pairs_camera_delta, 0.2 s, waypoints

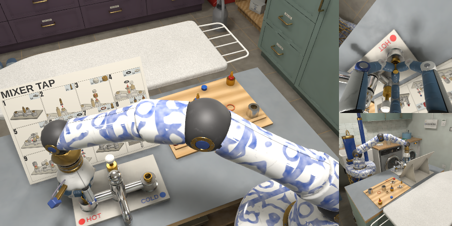R -232 222 868, 3 68 73, -65 -55 53, 6, tips 0 -11 132, 10 5 132, -9 5 132. Base. Camera 853, -3 -68 -73

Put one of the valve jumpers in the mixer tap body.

position x=+0 y=+2 z=+2 grip=-6 thumb thumb_x=+0 thumb_y=+12 thumb_z=-9 index index_x=-16 index_y=-10 index_z=-14 middle middle_x=+18 middle_y=-7 middle_z=-14
